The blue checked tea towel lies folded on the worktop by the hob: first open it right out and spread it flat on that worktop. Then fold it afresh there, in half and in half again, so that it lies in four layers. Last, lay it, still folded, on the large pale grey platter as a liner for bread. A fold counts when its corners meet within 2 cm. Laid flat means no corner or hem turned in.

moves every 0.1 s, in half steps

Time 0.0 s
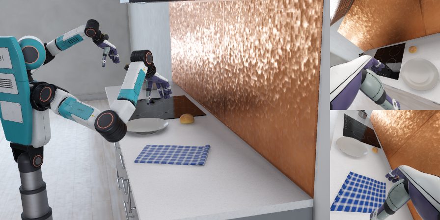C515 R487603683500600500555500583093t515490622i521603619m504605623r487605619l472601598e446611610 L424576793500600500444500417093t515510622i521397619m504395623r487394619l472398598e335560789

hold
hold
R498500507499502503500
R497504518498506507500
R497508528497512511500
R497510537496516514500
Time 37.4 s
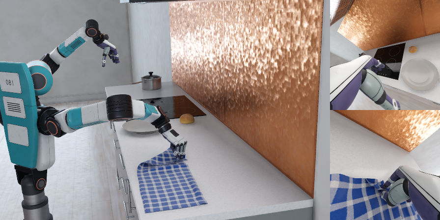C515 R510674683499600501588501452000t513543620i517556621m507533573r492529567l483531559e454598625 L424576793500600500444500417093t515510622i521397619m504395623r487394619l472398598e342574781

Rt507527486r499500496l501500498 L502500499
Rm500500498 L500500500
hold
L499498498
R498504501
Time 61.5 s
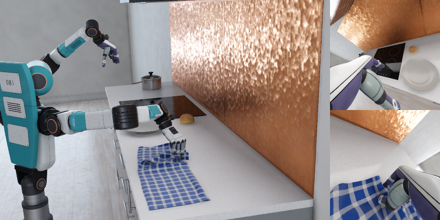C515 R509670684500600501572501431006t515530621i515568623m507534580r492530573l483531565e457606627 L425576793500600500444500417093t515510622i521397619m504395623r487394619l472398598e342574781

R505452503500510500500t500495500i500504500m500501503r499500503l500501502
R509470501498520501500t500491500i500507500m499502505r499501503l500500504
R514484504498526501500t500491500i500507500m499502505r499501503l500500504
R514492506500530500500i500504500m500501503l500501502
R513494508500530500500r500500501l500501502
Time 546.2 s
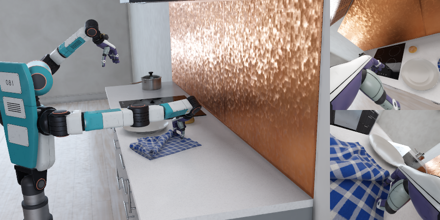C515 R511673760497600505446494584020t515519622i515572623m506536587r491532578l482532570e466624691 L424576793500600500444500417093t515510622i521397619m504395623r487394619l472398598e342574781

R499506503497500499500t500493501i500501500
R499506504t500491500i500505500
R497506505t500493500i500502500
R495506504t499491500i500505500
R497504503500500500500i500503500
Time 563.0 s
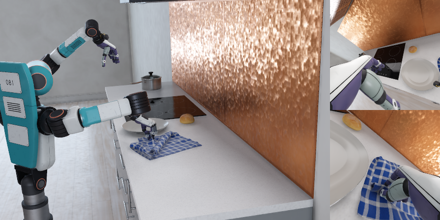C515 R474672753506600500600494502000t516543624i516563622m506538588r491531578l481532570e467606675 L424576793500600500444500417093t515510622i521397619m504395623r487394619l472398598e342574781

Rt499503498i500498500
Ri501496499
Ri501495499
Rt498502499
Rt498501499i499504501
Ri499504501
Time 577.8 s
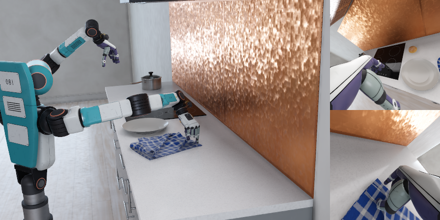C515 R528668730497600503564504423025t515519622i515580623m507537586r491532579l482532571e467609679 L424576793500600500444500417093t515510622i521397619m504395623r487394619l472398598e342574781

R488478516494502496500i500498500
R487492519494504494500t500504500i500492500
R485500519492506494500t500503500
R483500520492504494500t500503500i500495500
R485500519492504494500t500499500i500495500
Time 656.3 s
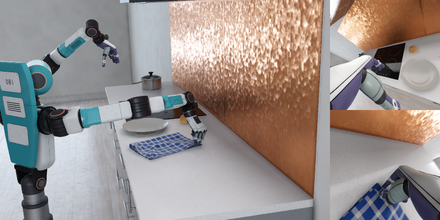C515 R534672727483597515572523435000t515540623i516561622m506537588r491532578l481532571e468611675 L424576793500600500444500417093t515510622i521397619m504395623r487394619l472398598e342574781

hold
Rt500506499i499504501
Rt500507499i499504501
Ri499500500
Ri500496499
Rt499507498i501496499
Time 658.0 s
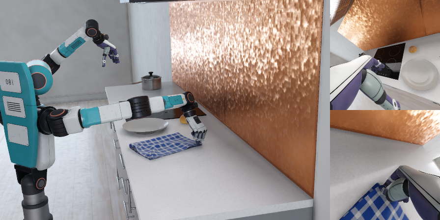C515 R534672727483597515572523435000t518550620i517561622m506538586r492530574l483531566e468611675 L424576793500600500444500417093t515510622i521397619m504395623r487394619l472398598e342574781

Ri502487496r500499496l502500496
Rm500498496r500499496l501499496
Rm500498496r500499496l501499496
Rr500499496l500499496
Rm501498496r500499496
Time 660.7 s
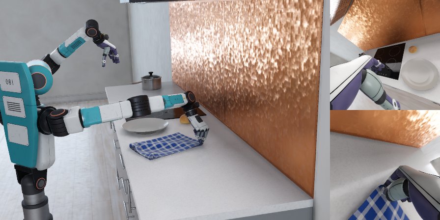C515 R538671728487599511573517434000t518551620i516561622m506537584r492528564l483531556e467611680 L424576793500600500444500417093t515510622i521397619m504395623r487394619l472398598e342574781

R505498496489500487500t498494500i501495499m500499501r499501506l500501509
R505498496489500487500t497481502i500503501m500499502r499502512l499501512
R506498494489500487500t496483502i499502500
R506498494487500487500t497483501i499506501m500500502r500502506l500501506
R506498494487500487500t499489501i499507501l500501503
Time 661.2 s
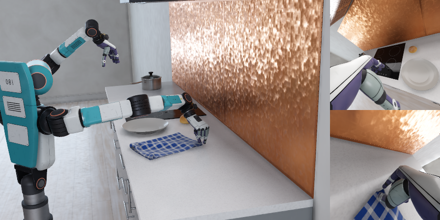C515 R540671726499600502574502433001t515534622i516563622m506536586r491531576l482532568e467611681 L424576793500600500444500417093t515510622i521397619m504395623r487394619l472398598e342574781

R505496496487500487500t500492500i500507501l500501502
R505496496489500487500t500496500i500504500
R506500494492500490500
R508504491494500496500
R508506491497500497500
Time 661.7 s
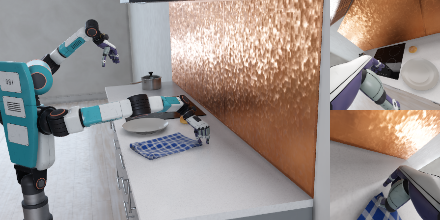C515 R542671724509599491574488434014t515524622i515570623m506536587r492532578l482532570e467611682 L424576793500600500444500417093t515510622i521397619m504395623r487394619l472398598e342574781

R508504491
R506504492499500498500
R504506494
hold
hold
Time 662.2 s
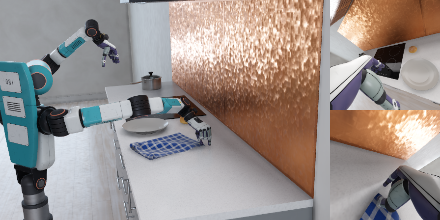C515 R544672723510599491574486434014t515524622i515570623m506536587r492532578l482532570e467612682 L424576793500600500444500417093t515510622i521397619m504395623r487394619l472398598e342574781

R499496498
R500488500
R500476500
R496468501501498502500t500497500i499503500
R482468508504494507500t500494500i499507500
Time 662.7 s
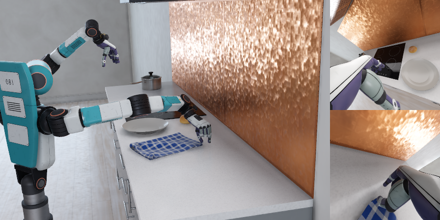C515 R544668723510599491574487434015t515524622i515571623m506536587r492532578l482532570e467610681 L424576793500600500444500417093t515510622i521397619m504395623r487394619l472398598e342574781

R468474517511490513500t500494500i500507500
R457478524514486518500i500504500
R454480526515484520500
R452480526515484520500
R456480525515486520500
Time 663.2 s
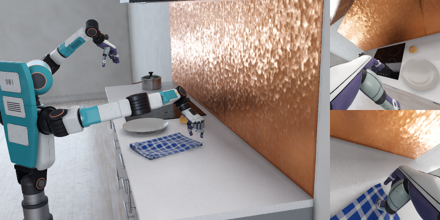C515 R532662730494600503583507444024t515518622i515577623m506536587r492532578l482532570e468607673 L424576793500600500444500417093t515510622i521397619m504395623r487394619l472398598e342574781

R473488515509492514500
R491496505
hold
hold
hold
hold
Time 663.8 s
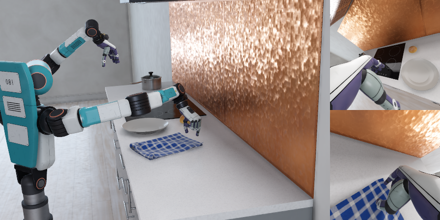C515 R528661732488599507584514447024t515518622i515577623m506536587r492532578l482532570e468607672 L424576793500600500444500417093t515510622i521397619m504395623r487394619l472398598e342574781

R490498501500484500500
R480496502500470500500
R476492504500466500500
R475492506501466502500
R475494506501464502500e498496469
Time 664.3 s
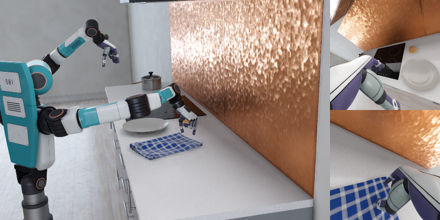C515 R523660733486599503595514472024t515518622i515577623m506536587r492532578l482532570e468607665 L424576793500600500444500417093t515510622i521397619m504395623r487394619l472398598e342574781

R477494505501464502500
R477492505501466502500
R477492505501466502500
R476494504500466500500
R476496504500466500500
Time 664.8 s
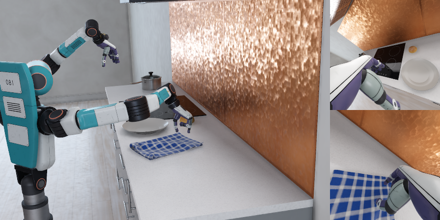C515 R517658734485599499599515502024t515518622i515577623m506536587r492532578l482532570e467607658 L424576793500600500444500417093t515510622i521397619m504395623r487394619l472398598e342574781

R477496505501466502500
R477494505501466502500
R477494505501466502500
R475494506501466502500
R477494505501466502500
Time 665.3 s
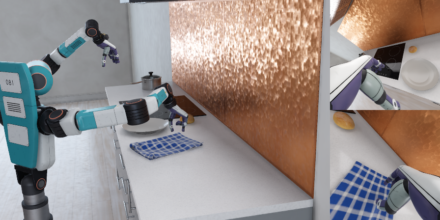C515 R510657736485599493592516537024t515518622i515577623m506536587r492532578l482532570e467609652 L424576793500600500444500417093t515510622i521397619m504395623r487394619l472398598e342574781

R477496505499466503500e496496487
R477496505499466503500
R477496507500466500500
R477496507500464500500
R477498507501464502500
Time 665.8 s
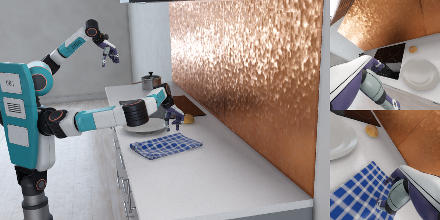C515 R504656738488599488574517565024t515518622i515577623m506536587r492532578l482532570e466609649 L424576793500600500444500417093t515510622i521397619m504395623r487394619l472398598e342575781

R477498507499466503500
R476500510496466501500
R476500510496466501500
R478500509496466501500
R480502509496466501500
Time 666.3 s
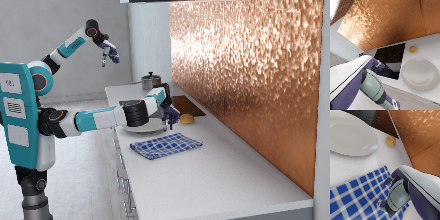C515 R498656740492598481549520585024t515518622i515577623m506536587r492532578l482532570e466610650 L424576793500600500444500417093t515510622i521397619m504395623r487394619l472398598e342575781

R478502509496466501500
R478502511496466501500e501494510
R478502511496466501500e502494512
R478504511496466501500e502496512
R478506511496466501500e501496515
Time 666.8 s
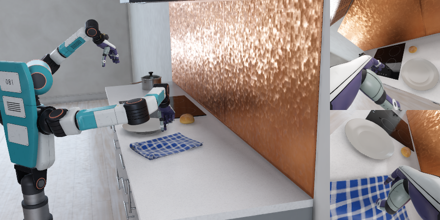C515 R492658743498597476519524595024t515518622i515577623m506536587r492532578l482532570e467609653 L424576793500600500444500417093t515510622i521397619m504395623r487394619l472398598e342574781

R478504511496466501500
R478502509496466501500
R478500511496466501500
R478504509496468501500
R478504511496466501500
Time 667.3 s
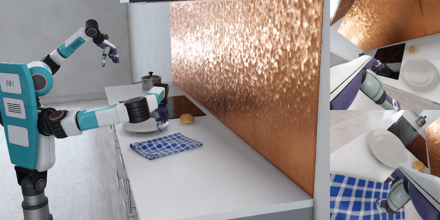C515 R487659746506596473487528595024t515518622i515577623m506536587r492532578l482532570e467609658 L424576793500600500444500417093t515510622i521397619m504395623r487394619l472398598e342575781

R478504511496466501500
R478504509496466501500
R478502509496466501500
R478502511496466501500
R480504509496468501500
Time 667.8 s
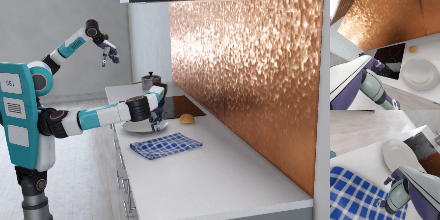C515 R481660749514595472457531585024t515518622i515577623m506536587r492532578l482532570e468609665 L424576793500600500444500417093t515510622i521397619m504395623r487394619l472398598e342575781

R487502504497482499500e500494513
R494500502500494500500e499492503
hold
hold
hold
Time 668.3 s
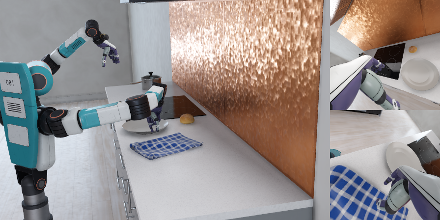C515 R480660750515595473452531582024t515518622i515577623m506536587r492532578l482532570e468608666 L424577794500600500444500417093t515510622i521397619m504395623r487394619l472398598e342575781

hold
R499496498
hold
hold
hold
R501522497
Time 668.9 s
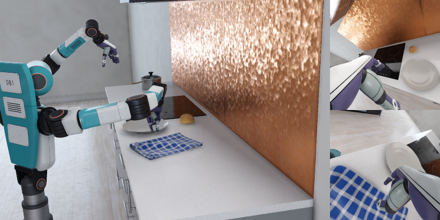C515 R480660750515595473452531582024t515518622i515577623m506536587r492532578l482532570e468608666 L424576793500600500444500417093t515510622i521397619m504395623r487394619l472398598e342575781

R503548497
R501554497
R499542498t500502500i500498500
R499524496t500505500i500496500m500500499
R501508496t501509499i501492500m500499497r500499497l501499498
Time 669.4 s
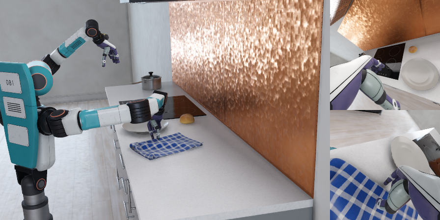C515 R481671749515595473452531582021t515520622i515575623m506536587r492532578l482532570e468612666 L424576793500600500444500417093t515510622i521397619m504395623r487394619l472398598e342575781

Rt500501500i500499500m501500500r499500500l501500501
Rt500498500m500500501r500500501
Rt500499501i500501500r500500501
Rt500504500i500495500r500500499l501500500
R499500498t500501500i499500500r500500499l500500501
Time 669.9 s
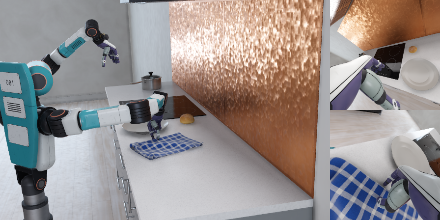C515 R481671749515595473452531582016t515523622i516572623m506536587r491532578l482532570e468612665 L424576793500600500444500417093t515510622i521397619m504395623r487394619l472398598e342575781

Ri499500500
hold
Rt500502500i500498500l500501500
Rt500503500i500496500
R502500499t501509498i502490499m500499498r500499497l501500498
Rt500502500i500497500m500501500r500499500l501500500
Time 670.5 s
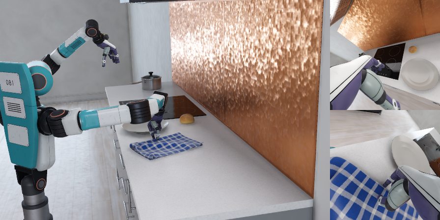C515 R481672749515595473452531582006t516529621i516565623m506536586r492531577l482532569e468613665 L424576793500600500444500417093t515510622i521397619m504395623r487394619l472398598e342575781

R499500498t500501500i500498500m500501501
Rt501507498i501491498m500500499r500500498l501500499
Rt500499500i500501500m500500501r500501500l500500501
Rt499500500i500499500m500500501
R500500500t500507498i501492498m500499498r500499498l501500499
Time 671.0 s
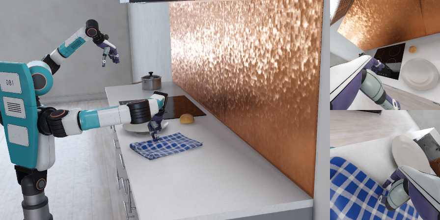C515 R481672749515595473452531582005t516530621i516564622m506536587r492532578l482532570e468613665 L424576793500600500444500417093t515510622i521397619m504395623r487394619l472398598e342575781

R499500498t500501501i500502500m501500500r499500500l500500501
R499500498t500502500i500499500m500500501
Rt501510498i502491498m500499498r500499498l501500499
Rt502520492i503478493m500498496r501499496l502499496
R500500500t503524490i505475490m500498496
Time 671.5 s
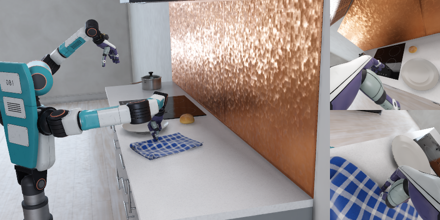C515 R481672748515595473452531582000t516539619i517553620m506534583r492531575l482531567e468613665 L424576793500600500444500417093t515510622i521397619m504395623r487394619l472398598e342575781

Rt502520492i504481492m500499497r500499497l501500497
R499502498t501515495i502487495m500500499r500500499l501501500
Rt499499501i501495498m500502504r499501504l500502505
R498502501t501510496i503483493m500501501r500500501l500501503
R497502503t503521490i506472486m500499496r500499496l500500498
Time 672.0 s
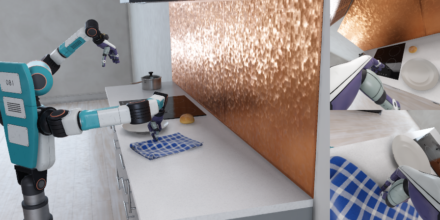C515 R481672749515595473452531582000t516540620i518553620m506535584r492531576l482532568e468613665 L424576793500600500444500417093t515510622i521397619m504395623r487394619l472398598e342575781

Rt503525486i506470483m500498496r500499496l501499496
R499500503m500498496r500499496l502499496
Rt503525487m500499496r500499496l502500496
Ri506471484m500499496r500499496l501500496
Rm500499496r500499496l501499496
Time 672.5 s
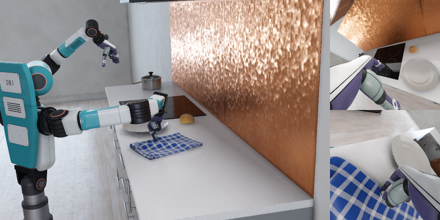C515 R481673749515595473452531582000t516540620i517553620m506533577r492529570l484531561e469613666 L424576793500600500444500417093t515510622i521397619m504395623r487394619l472398598e342575781

Rm501499496r500499496l500500497
Rm501499496r500499496l500500497
Rm500499496r500500496
Rm500500497
Rr500500497
R499498498m500501498r500501497
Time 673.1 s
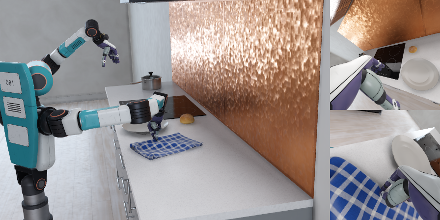C515 R481673749515595473452531582000t516540620i517553620m507532571r492528565l483531557e469613666 L424576793500600500444500417093t515510622i521397619m504395623r487394619l472398598e342575781

R498482501
R496466506
R491454511507502502500e497482499
R492452513509504503500
R494470506507502502500
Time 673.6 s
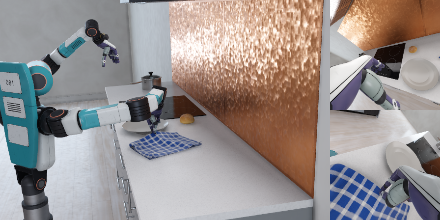C515 R479663751513596477453527584000t516540620i517552620m507533570r492529564l483531556e468610665 L424576793500600500444500417093t515510622i521397619m504395623r487394619l472398598e342575781

hold
R500498500
hold
hold
hold
R494484514505504503500
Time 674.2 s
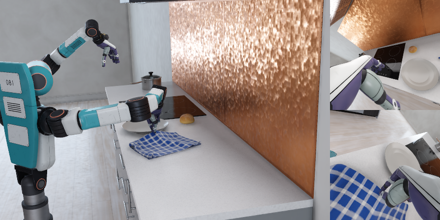C515 R479662752513597478453526584000t516540620i517552620m507533570r492529564l483531556e468610665 L424576793500600500444500417093t515510622i521397619m504395623r487394619l472398598e342575781

R488466529508506506500
R485460537508506506500i506470483
R483464539510506505500
R485470545509508503500t503526486
R484476549509508503500
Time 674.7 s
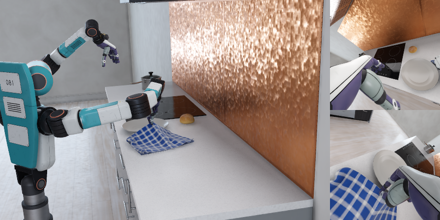C515 R476654762508599485457517589000t516540620i517552620m507533570r492529564l483531556e468608670 L424576793500600500444500417093t515510622i521397619m504395623r487394619l472398598e342575781

R482482556509508503500
R484486560509508503500e495488544
R484486562509508503500e493488544
R484486562509508503500e493492542
R482490561509508503500
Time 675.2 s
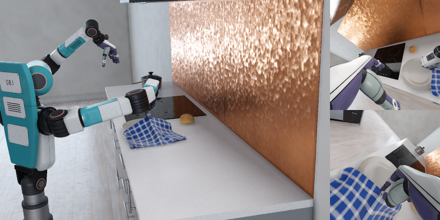C515 R471650780503600493464507593000t516539620i518552620m507533570r492529564l483531556e466605681 L424576793500600500444500417093t515510622i521397619m504395623r487394619l472398598e342575781

R482492561509508503500t503527486
R484496560507506502500
R484498562507506502500
R482500562507506502500
R482504562507506502500
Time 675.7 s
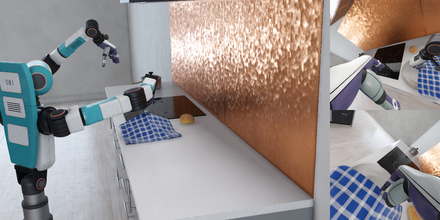C515 R466649798500600499470501595000t517540621i518552620m507533570r492529564l483531556e463606695 L424576793500600500444500417093t515510622i521397619m504395623r487394619l472398598e342574781

R482506562507506502500e481500550
R482506561506506500500
R484506560506506500500
R485510557506506500500
R485516551504506501500
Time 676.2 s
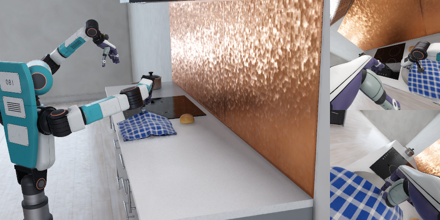C515 R462652814499600504475496597000t516539621i518551620m507533570r492529564l483531556e457608709 L424576793500600500444500417093t515510622i521397619m504395623r487394619l472398598e342574781

R486520547504504501500t503528485i506471483
R487522544504502501500
R489524537504502501500
R492516521t503529485
hold
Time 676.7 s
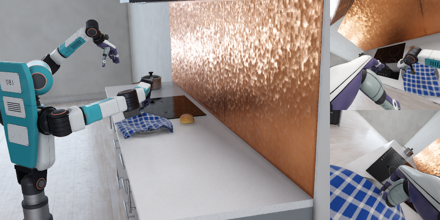C515 R459657824498600507477493597000t516539621i518550619m507533570r492529564l483531556e452612718 L424576793500600500444500417093t515510622i521397619m504395623r487394619l472398598e342574781

hold
Ri506471483
hold
R500500500
Rt504530484
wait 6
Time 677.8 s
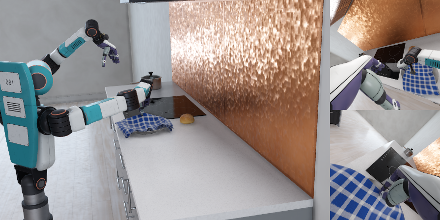C515 R459657824499600507477493597000t516539621i518550619m507533570r492529564l483531556e452612718 L424576793500600500444500417093t515510622i521397619m504395623r487394619l472398598e342574781

R497510505
R495522512
R494526514
R495524512
R495522510
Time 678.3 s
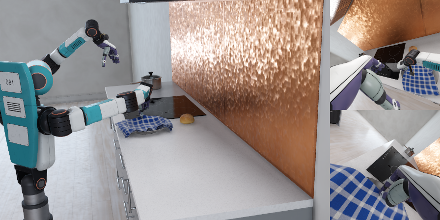C515 R458663826499600507477493597000t516539621i518550619m507533570r492529564l483531556e450616721 L424576793500600500444500417093t515510622i521397619m504395623r487394619l472398598e342574781

R496522508
R499512504
hold
hold
hold
hold
